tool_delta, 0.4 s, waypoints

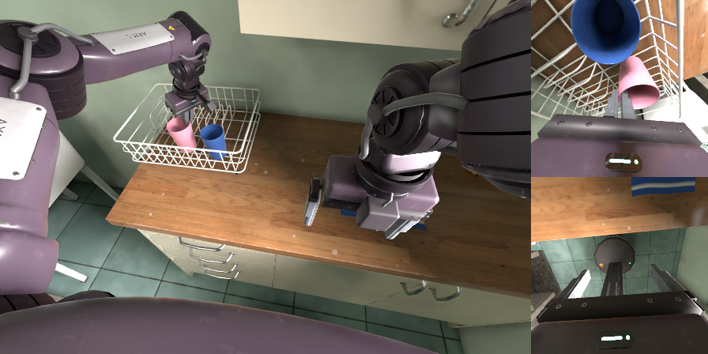R 126 323 148, 0 100 0, 98 0 -18, 110. L -248 489 580, -28 94 18, -68 -6 -73, 5. Camera 621, 0 81 59, 100 0 0

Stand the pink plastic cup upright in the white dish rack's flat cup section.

R500500500500500500500 L507500515501500500519
